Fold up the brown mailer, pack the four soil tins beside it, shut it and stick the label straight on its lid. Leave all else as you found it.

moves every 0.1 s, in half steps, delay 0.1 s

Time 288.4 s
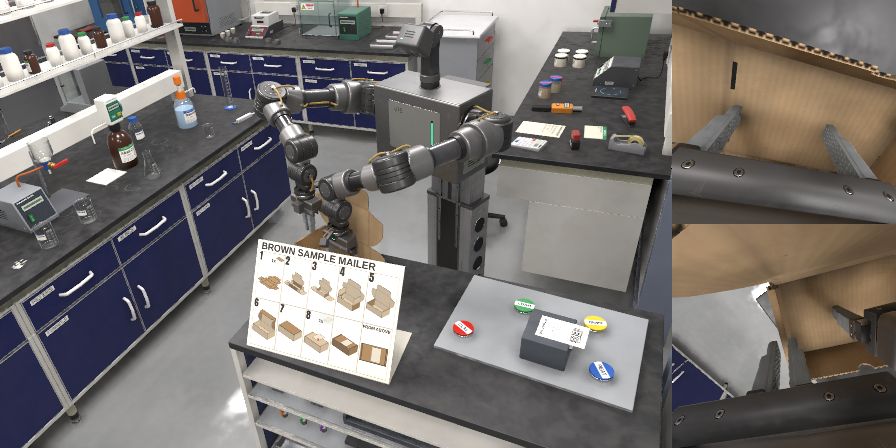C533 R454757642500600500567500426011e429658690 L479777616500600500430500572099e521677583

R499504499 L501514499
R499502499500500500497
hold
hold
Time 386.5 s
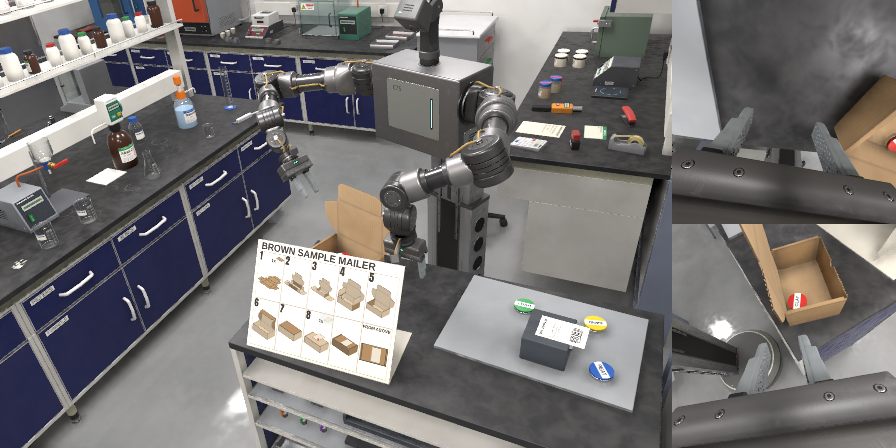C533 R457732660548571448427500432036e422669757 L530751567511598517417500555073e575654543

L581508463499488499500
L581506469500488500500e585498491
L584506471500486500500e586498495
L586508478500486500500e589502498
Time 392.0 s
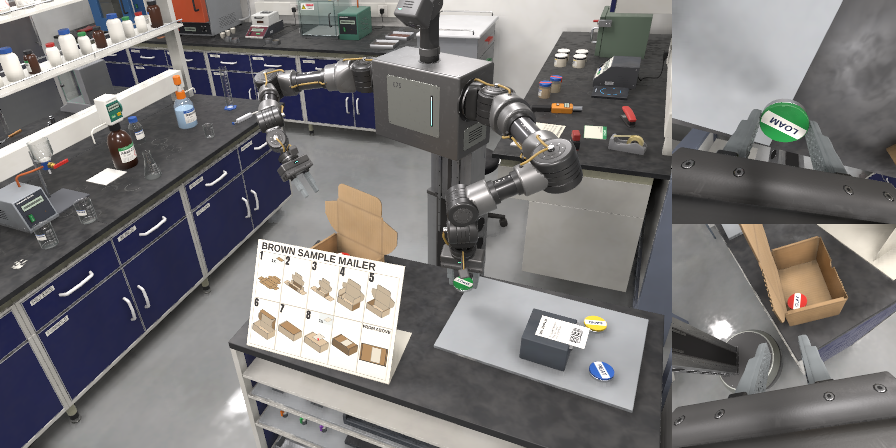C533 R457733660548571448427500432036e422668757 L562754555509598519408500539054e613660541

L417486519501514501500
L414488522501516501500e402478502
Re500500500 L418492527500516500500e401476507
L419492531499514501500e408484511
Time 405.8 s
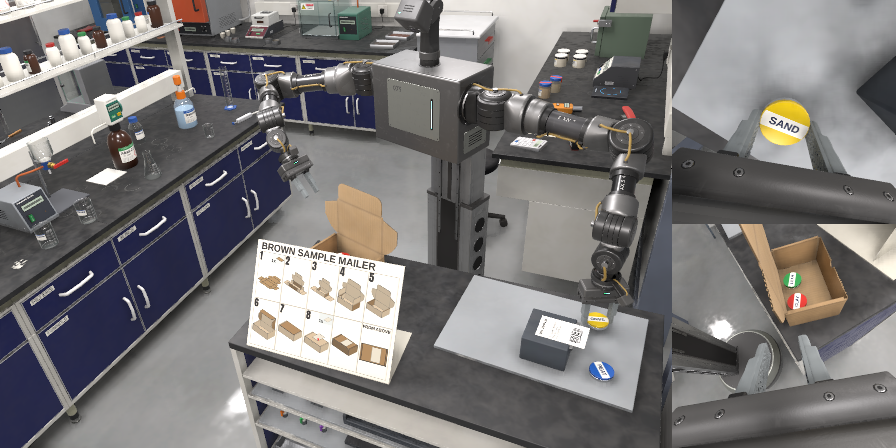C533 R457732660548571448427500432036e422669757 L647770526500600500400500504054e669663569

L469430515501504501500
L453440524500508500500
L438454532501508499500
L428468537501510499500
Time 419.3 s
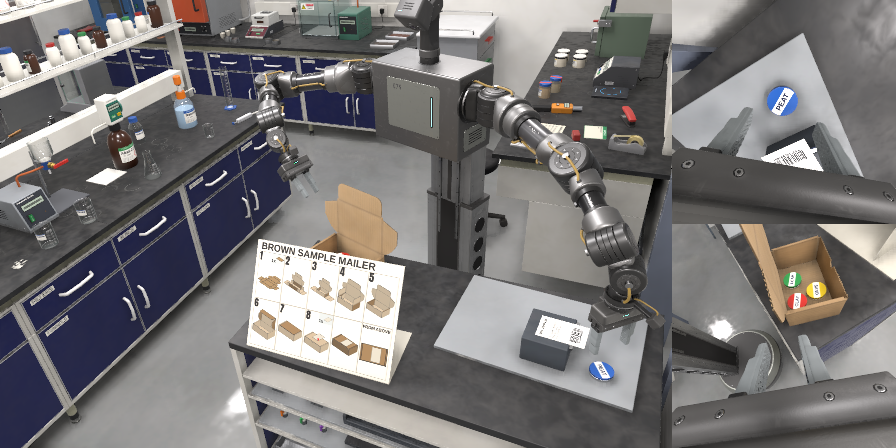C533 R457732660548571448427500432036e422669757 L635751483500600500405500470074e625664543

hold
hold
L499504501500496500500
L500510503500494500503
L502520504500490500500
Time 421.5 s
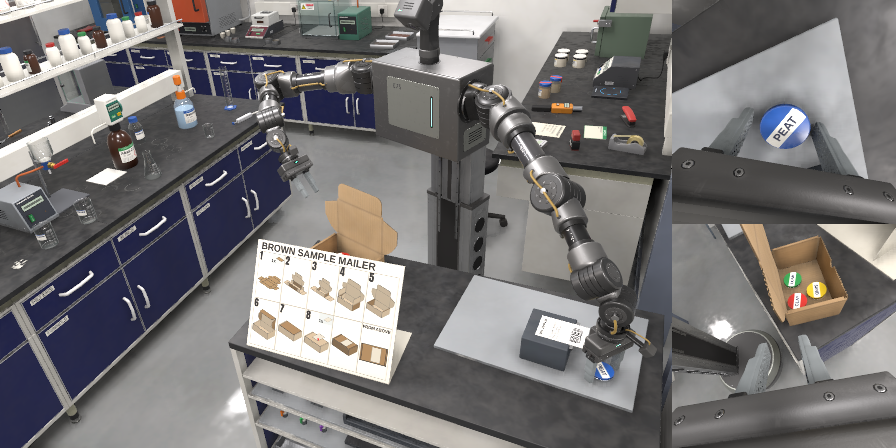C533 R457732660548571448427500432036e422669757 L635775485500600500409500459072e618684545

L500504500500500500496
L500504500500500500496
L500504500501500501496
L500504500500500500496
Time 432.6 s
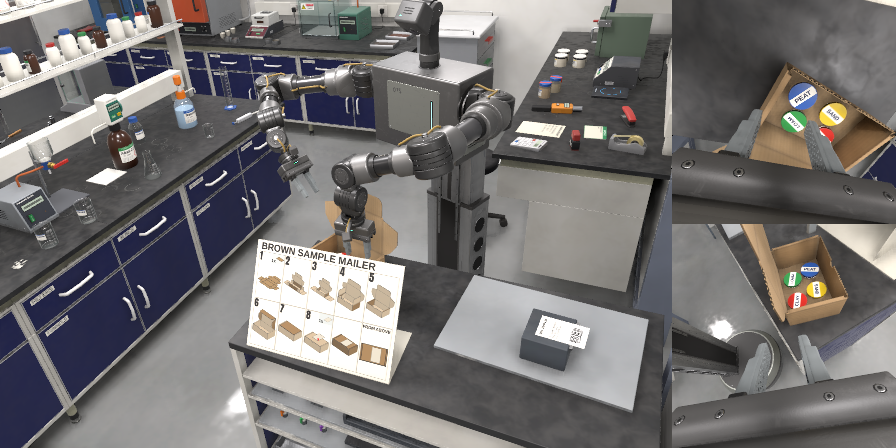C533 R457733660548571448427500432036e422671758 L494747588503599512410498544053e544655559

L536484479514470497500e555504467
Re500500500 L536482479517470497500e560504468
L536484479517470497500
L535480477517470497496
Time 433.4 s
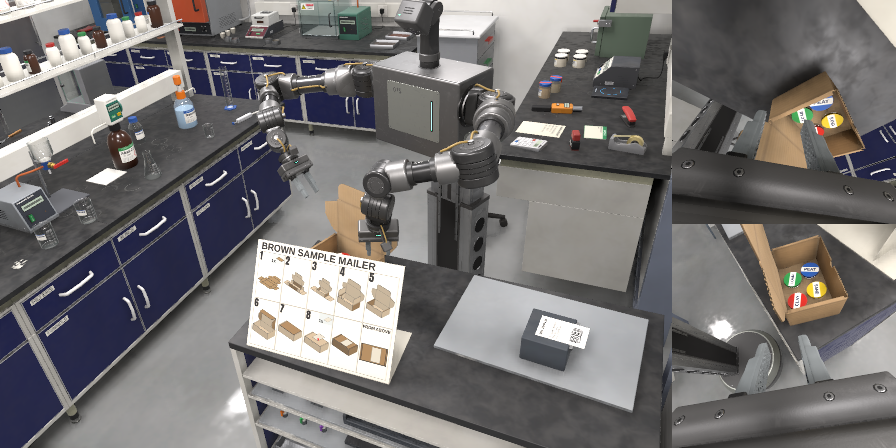C533 R457732660548571448427500432036e422671758 L508740579497594534400497501044e568656546

L530486497517470502500
L530488503516470504500
L530488509516472506500
L529488513516472506496
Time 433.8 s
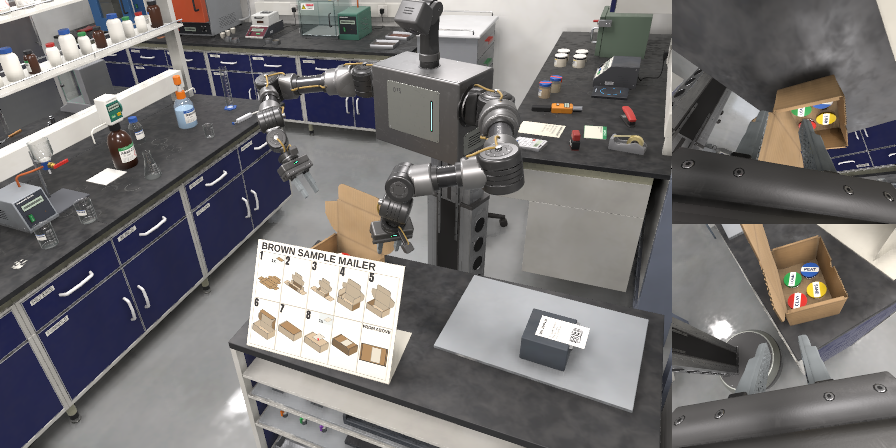C533 R457732660548571448427500432036e422671758 L515737579488590543402497479039e583660542

L526490519516470509500
L525490523515470511500
L524492527515472511500
L524492527515472511497
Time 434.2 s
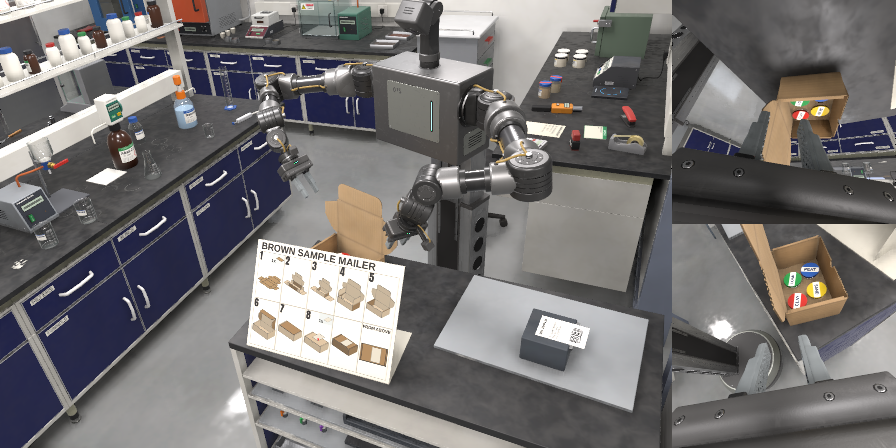C533 R457732660548571448427500432036e422671758 L520735582473584548409494458035e600664540

L524492527515472511500e577514508
L522490526513472512500
L519492523512474511500
L518494519510478510500
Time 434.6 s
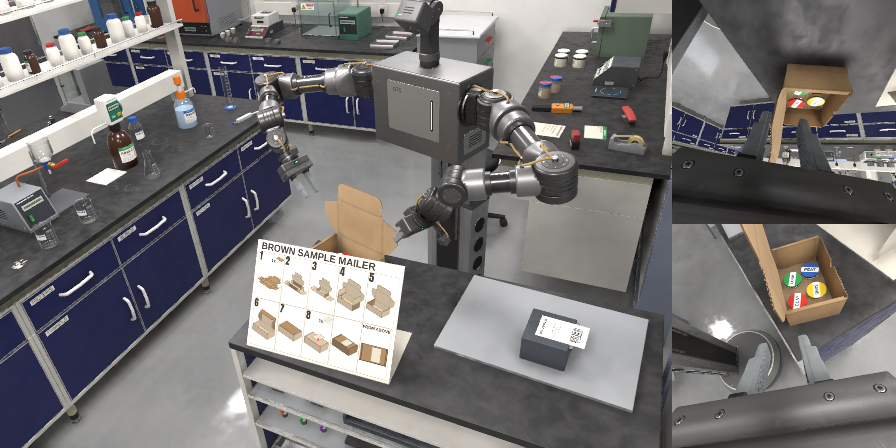C533 R457732660548571448427500432036e422670758 L525733588457576548420492440032e615668541

L513494515509484505500
L509496511507490504503
L503498506503494503500
L501500501501498501496
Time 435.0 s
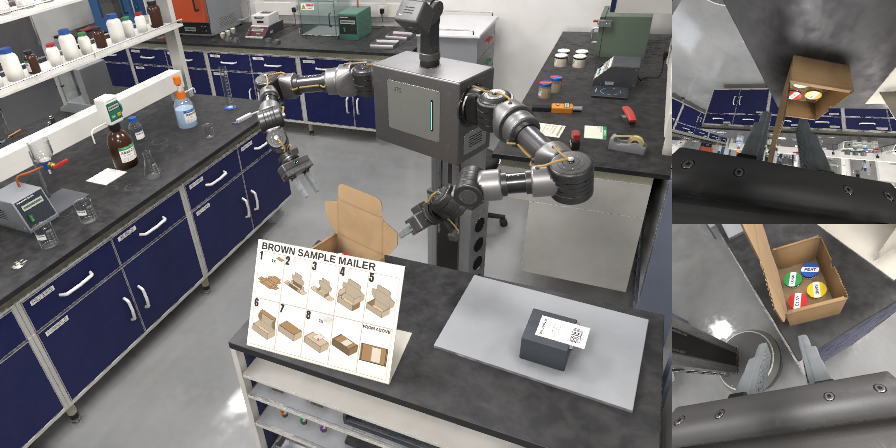C533 R457732660548571448427500432036e422670758 L528732591447571547429493430034e624670543

hold
hold
hold
hold
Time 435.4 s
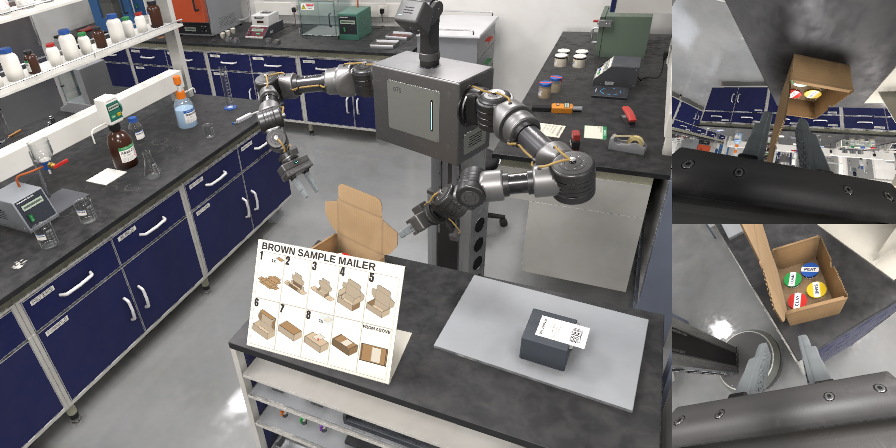C533 R457732660548571448427500432036e422670758 L528732591446570547429493430030e625670544

hold
hold
hold
L500502503
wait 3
R503502497 L499502501
R510506493499500501497 L494504503500500500503
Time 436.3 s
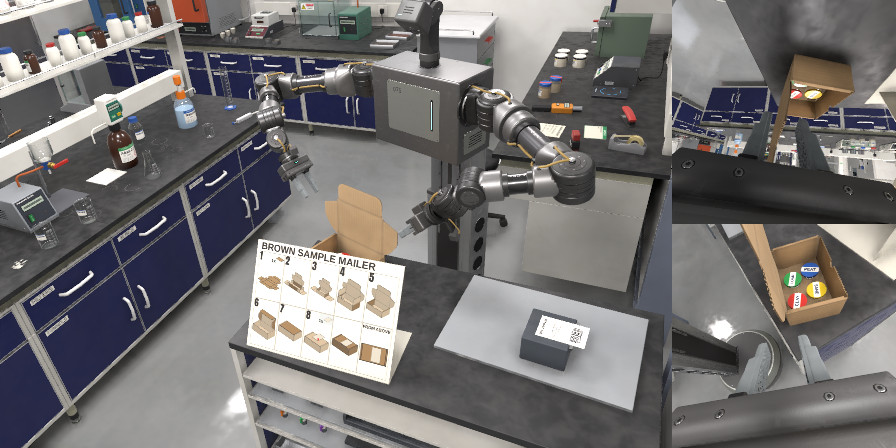C533 R457732660548571448427500432036e422670758 L528732592446570547429493430030e624670543

R515510487499498501507 L492510506
R521514481497498503490 L489514509500500500496
R525516476497498503496 L485520510
R532518475496498504493 L482522513500500500495
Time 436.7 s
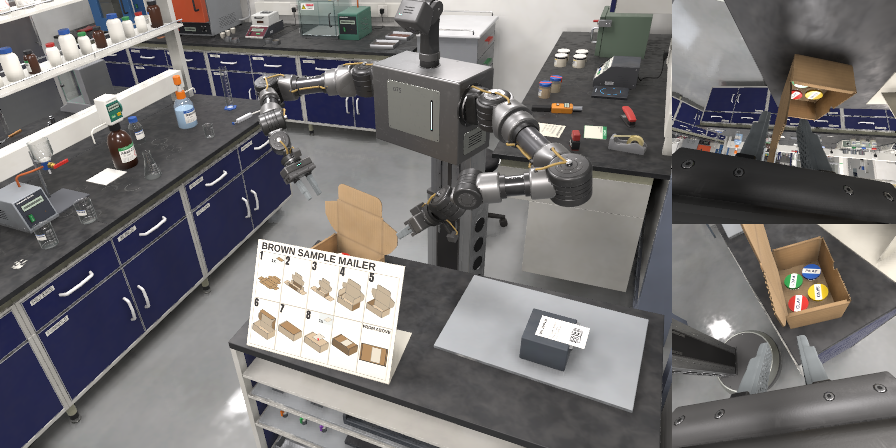C533 R460734657547571448427498431033e421672755 L527734593446570547429493430029e622672543

R533520473496498504500 L481522515
R530520473496498504500 L482522513
R527518476497498503494 L485520513
R523514481497498503500 L488518510
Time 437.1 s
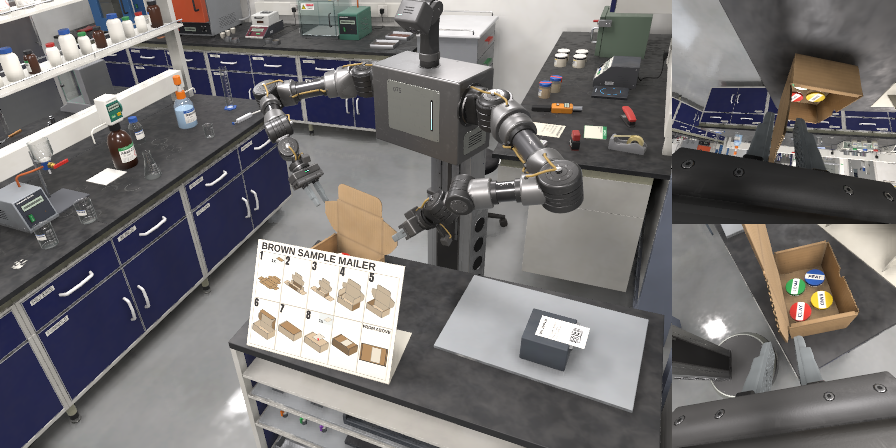C533 R466738652546571447428494430026e420676748 L523739596447570547429493430024e617675542

R516510485 L490512507
R512506490 L493508505500500500503
L496502504
R503500500 L499500501500500500495
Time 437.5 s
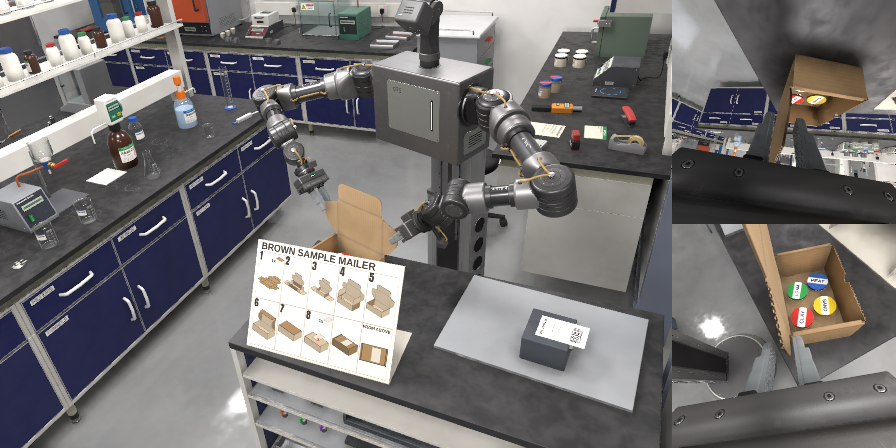C533 R470741648546571446429493430023e420679744 L521742597447570547429493430027e614677542

hold
R500500500499498501493
R500500500 L500500500499500501496
R500500500500500500500
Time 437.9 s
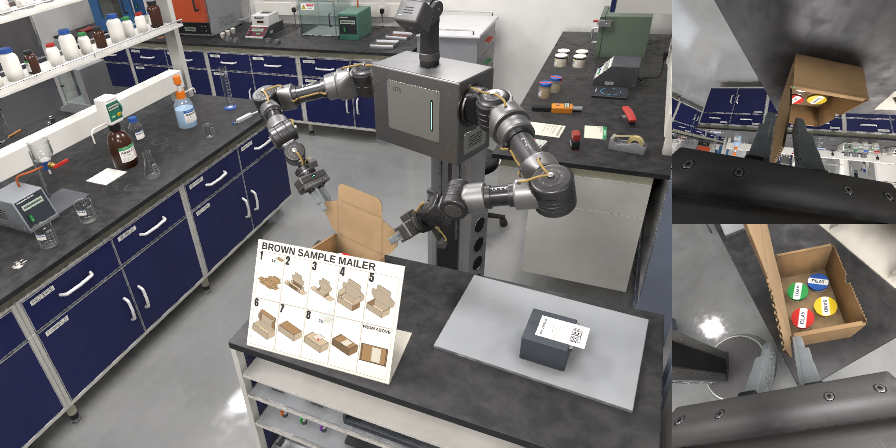C533 R470741648546571446429492430023e420679744 L520742597447570547429493430022e614677542

R500500500501500499493 L501500501500500500496
hold
R500500500500500500500 L500500500500500500496
hold
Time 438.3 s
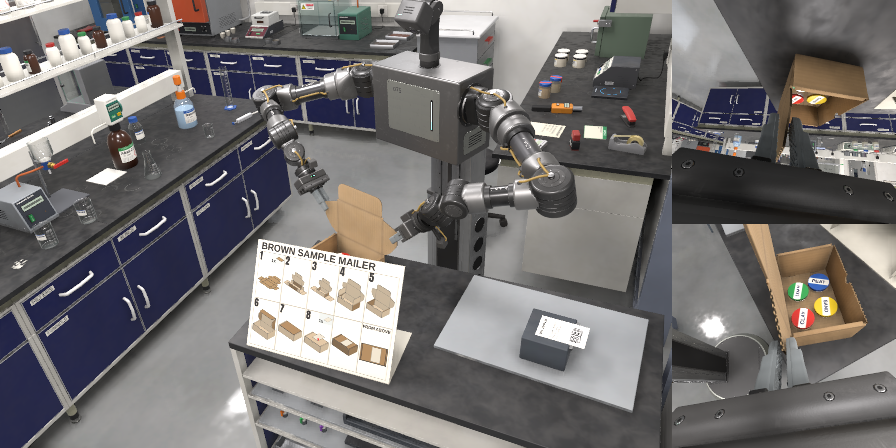C533 R470741648546571447430493429008e420679744 L520742598446570547429493430014e614678542

hold
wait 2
R500500500500494500500 L500500500500506500500
R500500500500488500500 L499498499499512499503
R497500497501480501500 L497498497499520499500
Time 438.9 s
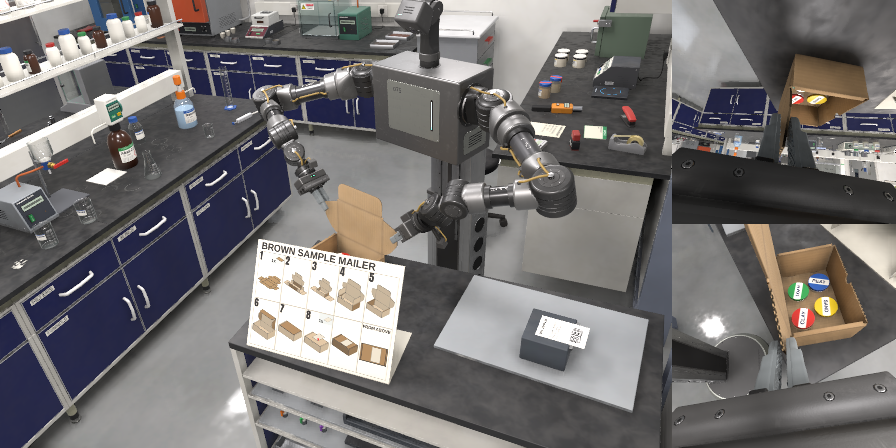C533 R470741648547571447431492428008e420679743 L520742598447570547428492431010e614678542

R496500496501474501500 L496500496499526499500
R494500495501470501500 L494500495500530497496e462484494
R495500493501468501500 L494500495499532499500e454482493
R494498492503466503500 L491500495499534499500
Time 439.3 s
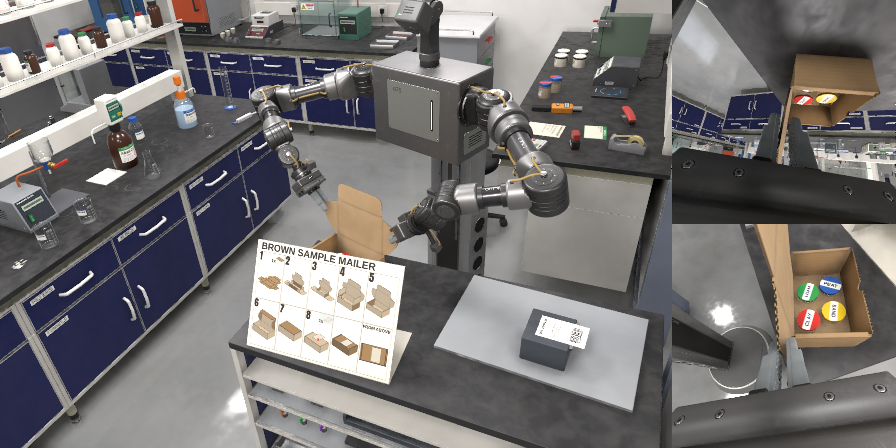C533 R470741648554572456444492418008e419677738 L520742597457571555417493444013e608676541

R493498490503466503500 L491500495497534497500
R494498489503464503497e499474434 L488498492497536497500
R495500487501462501500e502472428 L490500493497538497497
R495500487501462501500 L488500495499538499500
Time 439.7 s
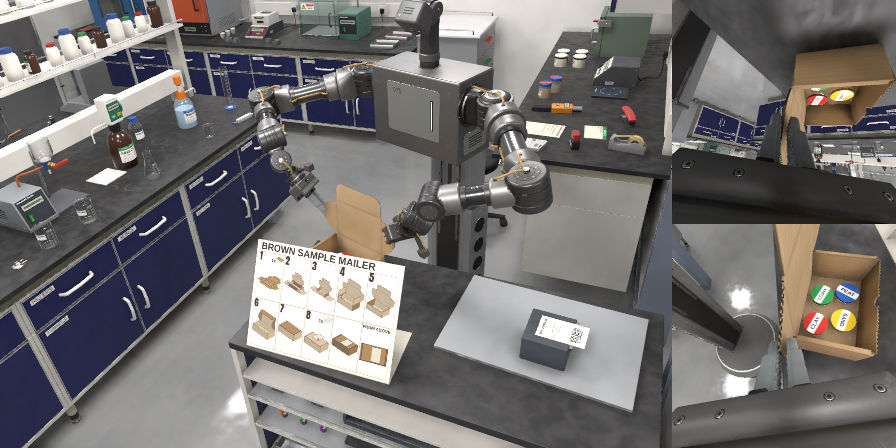C533 R468741646562573473466493406009e418674726 L518742595472573563406493467009e597672541

R494500489503462503500 L490500496497538497504
R494498492503464503504 L488498495497536497500
R495500490503464503500 L488498495497536497500
R498500490503464503500 L487498496497534497500
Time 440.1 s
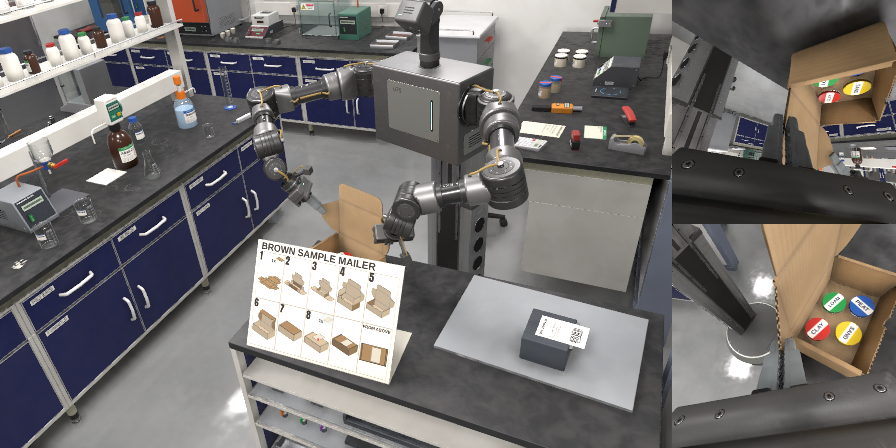C533 R467741643567574490492494400004e420668711 L515741594491574567400494493007e582668542

R499500486503466503500 L486498501497534497500
R501498487502468504500 L487498502499532499500
R501498487500470503500 L489498503499530499500
R502500489501476501500 L490498502499524499500
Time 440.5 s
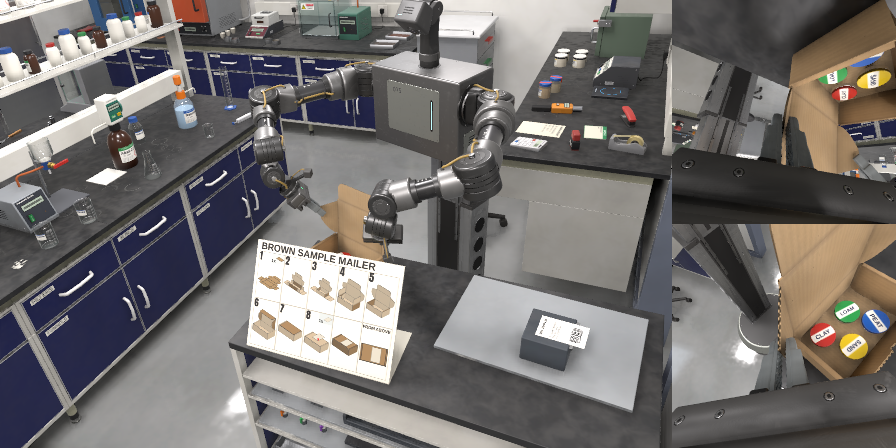C533 R467740641566575508516496401007e425663695 L513741594508574566401495516006e567663546

R503500491501484501500 L492498503499518499500
R501500496501490501500
L499500501
R501500499499500501500
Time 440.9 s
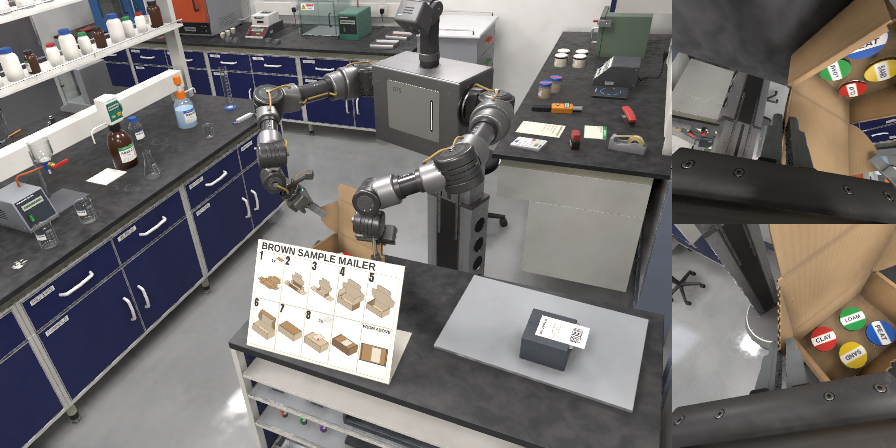C533 R467740639564575517529497404007e429659686 L511741594517575564404496529006e558660550

hold
hold
L499500501500502500500
hold
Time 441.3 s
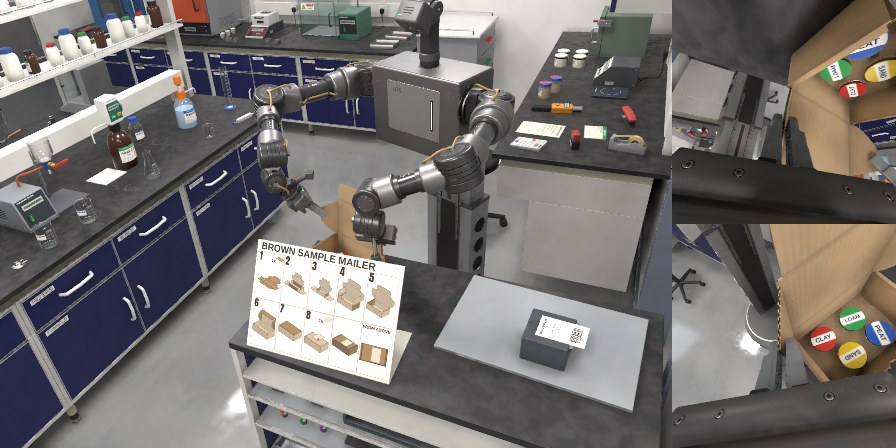C533 R467740639563576517529497404007e429659686 L511741594517575564404496529006e558660550

hold
hold
R503500494500504500507 L494500503500496500507
R505500486500508500517 L486500506500492500518
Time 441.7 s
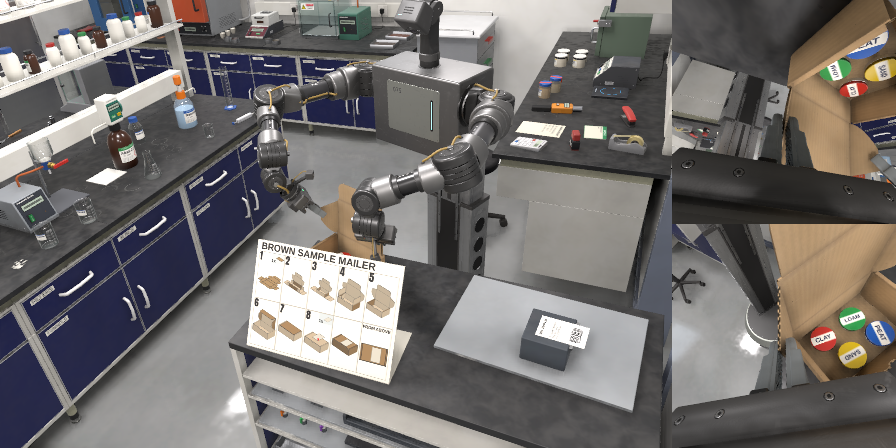C533 R467740639563576517529497404007e429659686 L511741594517575564405496530006e557660550

R505500480499512499500 L480500506500488500500
R505502477499514499523 L477500504501486501517
R502502477499520499500 L475500501501480501500
R502502477499526499507 L476500499501474501507
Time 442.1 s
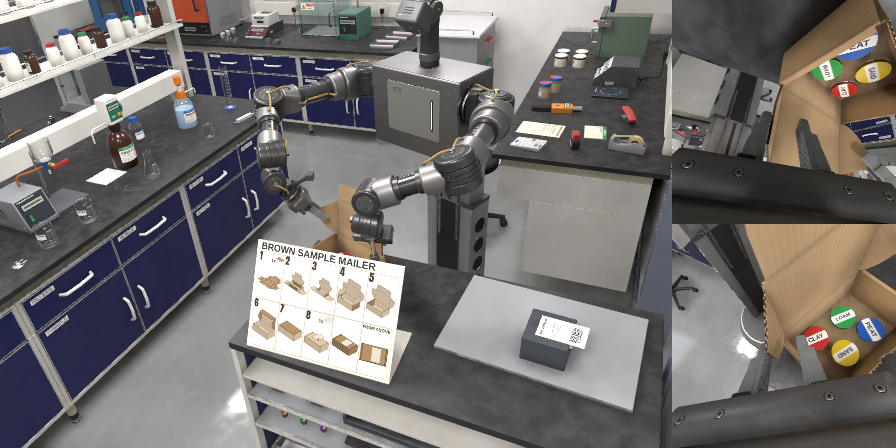C533 R467740635565575511522496402034e428661686 L507741595512575565403496523035e558662550

R499500477499528499500 L479500499501470501500
R499500480499530499506 L479500499500470503506
R499500477497532497500 L480500498500468503500
R498500482497534497500 L480500498503466503500
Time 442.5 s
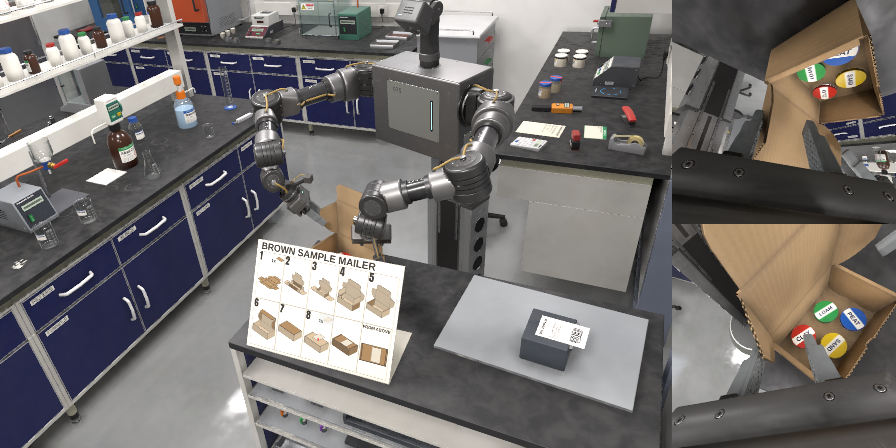C533 R467741631566575499503495400048e426666692 L503741595499574567400495503048e564667547

R497500483497532497500 L483500498503468503500
R498500485497530497500 L486502498503470503500
R498502487497528497500 L487502499501472501500e535516492
R498502490499526499505 L490502499501474501505e532512492
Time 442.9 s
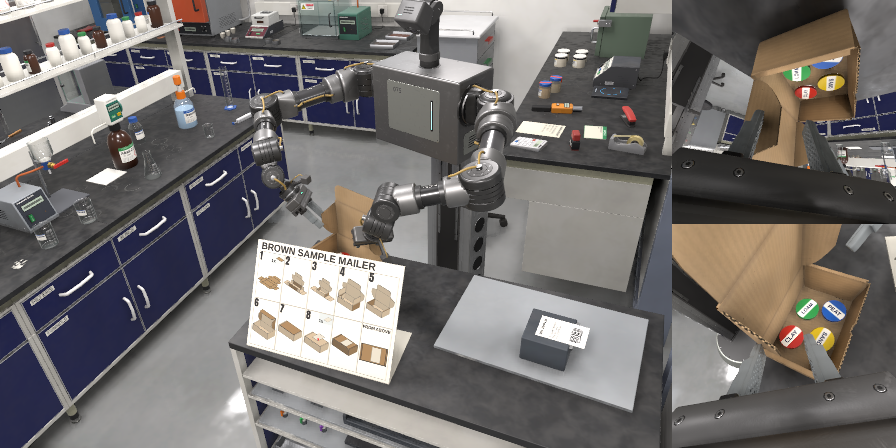C533 R467741627565574483481494402048e423672701 L499741594483573566402494481048e573672545

R498504493499522499500e492512526 L493502499501478501500
R501502493499516499500 L494502500501484501500
R500502494499510499497 L494502497501490501500
R500504497500506500500 L497504500501494501505
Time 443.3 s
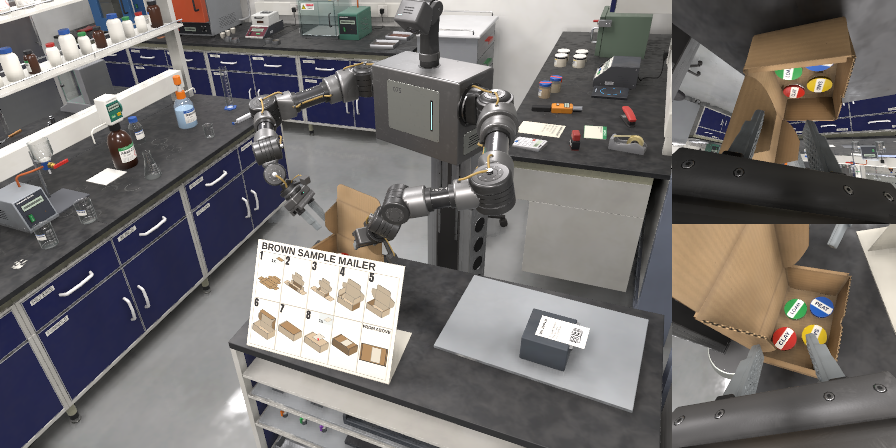C533 R466741626562573472466493406053e422674707 L498742594472573563406494466048e578674543

R499502499499504501500 L497502500500496500505
hold
L499498501500500500497
hold
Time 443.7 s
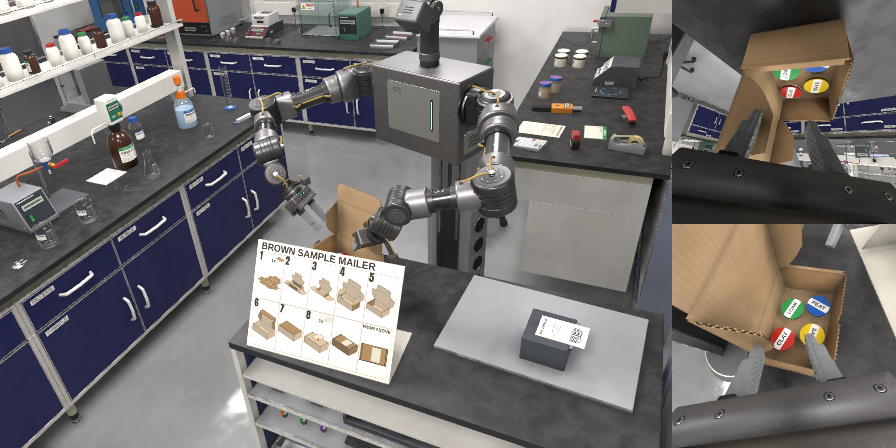C533 R466742625561573470463493407050e421675708 L497742593470573562407494463053e579674543

hold
hold
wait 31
R499498504500502500500 L507498498499496501500
R495494512500504500500 L514496494499494501500
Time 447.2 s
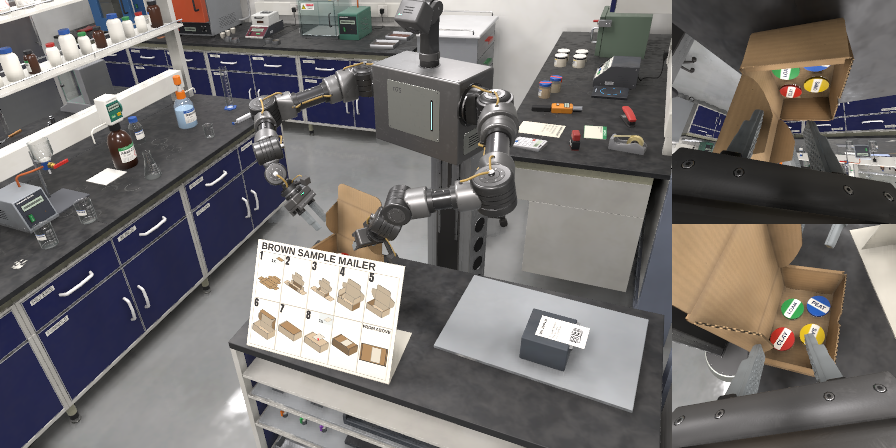C533 R466742625561573470463493407050e421675708 L497742593470572562407494463050e578674543

R488492522499508499500 L524492489500490503500
R483490530497512500500 L529490486501488501500
R483490536497516500500 L536490484501482501500
R486490536499520499503 L536492487500478503503
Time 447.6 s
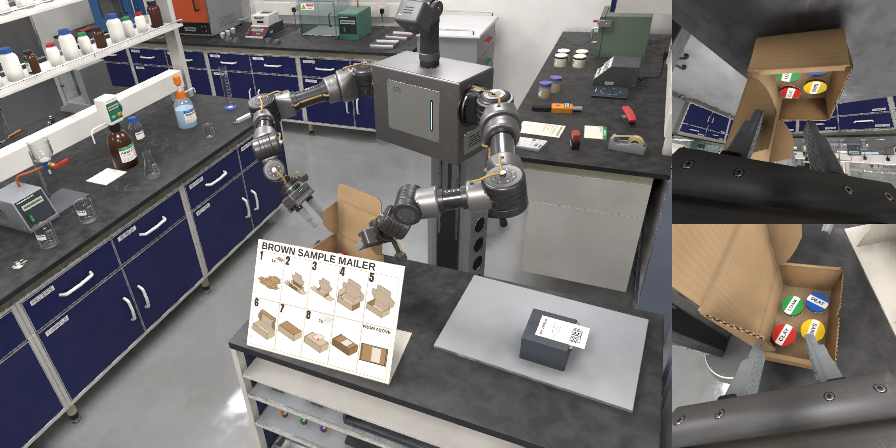C533 R464740629559573466458492410050e420675715 L501741591466572560410493457050e586675542

R491492533499522499500 L535494492501476501500
R495494528499524499500 L530494495501476501500
R498496526499524499496 L527498498501478501500
R499498524499524499494 L524498501501478501496
